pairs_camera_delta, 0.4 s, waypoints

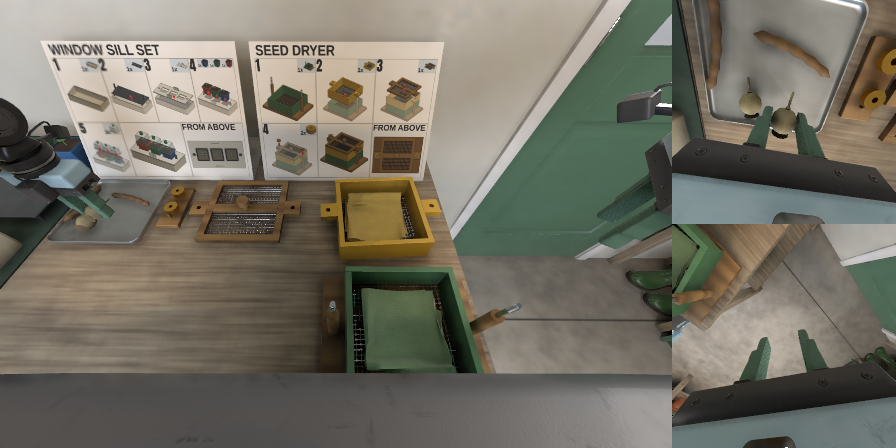R 376 2 322, 0 59 81, 52 -69 50, 40. L -507 -27 504, 0 59 81, 100 5 -4, 32. Base. Head 0 54. Camera 448, 0 -59 -81

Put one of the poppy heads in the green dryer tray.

R: position x=+0 y=+0 z=+0 | L: position x=+122 y=+63 z=-49 rotation rx=+0.4 ry=+7.2 rz=+5.4 grip=-2 | base forward=+0 left=+0 turn_left=+0.0
